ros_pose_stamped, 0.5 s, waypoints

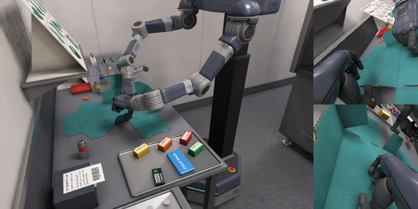R 531 -40 -1, 1 0 -100, 34 94 0, 32, tips 15 15 107, 16 80 108, 6 44 74, -10 40 66, -22 39 60. L 640 117 67, 24 -42 -88, -42 77 -48, 25, tips 17 -21 105, 16 -78 108, 6 -44 74, -10 -40 66, -21 -39 60. Base. Camera 840 926 570, -37 -79 -50, -89 44 -4
right_pose: {position: {x: 0.5305, y: -0.0404, z: -0.0005}, orientation: {x: 0.174, y: 0.985, z: -0.001, w: 0.006}}
right_gripper: {position: 0.0318}
right_thumb: {thumb_x: 0.0149, thumb_y: 0.0152, thumb_z: 0.1071}
right_index: {index_x: 0.0156, index_y: 0.0803, index_z: 0.1075}
right_middle: {middle_x: 0.0061, middle_y: 0.0437, middle_z: 0.0743}
right_ring: {ring_x: -0.0100, ring_y: 0.0404, ring_z: 0.0665}
right_little: {little_x: -0.0216, little_y: 0.0392, little_z: 0.0600}
left_pose: {position: {x: 0.6403, y: 0.1167, z: 0.0668}, orientation: {x: -0.239, y: 0.939, z: -0.238, w: 0.066}}
left_gripper: {position: 0.0246}
left_thumb: {thumb_x: 0.0175, thumb_y: -0.0210, thumb_z: 0.1048}
left_index: {index_x: 0.0159, index_y: -0.0778, index_z: 0.1078}
left_middle: {middle_x: 0.0061, middle_y: -0.0435, middle_z: 0.0743}
left_ring: {ring_x: -0.0099, ring_y: -0.0403, ring_z: 0.0663}
left_little: {little_x: -0.0214, little_y: -0.0392, little_z: 0.0596}
base: {forward: 0.0000, left: 0.0000, turn_left: 0.000}

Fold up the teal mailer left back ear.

right_pose: {position: {x: 0.5296, y: -0.0422, z: -0.0185}, orientation: {x: 0.172, y: 0.985, z: -0.002, w: 0.000}}
right_gripper: {position: 0.0349}
right_thumb: {thumb_x: 0.0133, thumb_y: 0.0135, thumb_z: 0.1080}
right_index: {index_x: 0.0146, index_y: 0.0818, index_z: 0.1102}
right_middle: {middle_x: 0.0061, middle_y: 0.0438, middle_z: 0.0743}
right_little: {little_x: -0.0214, little_y: 0.0393, little_z: 0.0600}
left_pose: {position: {x: 0.6405, y: 0.0384, z: 0.0318}, orientation: {x: -0.245, y: 0.966, z: -0.079, w: 0.019}}
left_gripper: {position: 0.0316}
left_thumb: {thumb_x: 0.0190, thumb_y: -0.0138, thumb_z: 0.1067}
left_index: {index_x: 0.0157, index_y: -0.0778, index_z: 0.1078}
left_middle: {middle_x: 0.0061, middle_y: -0.0436, middle_z: 0.0743}
left_ring: {ring_x: -0.0099, ring_y: -0.0404, ring_z: 0.0663}
left_little: {little_x: -0.0205, little_y: -0.0391, little_z: 0.0595}
base: {forward: 0.0000, left: -0.0003, turn_left: 0.000}
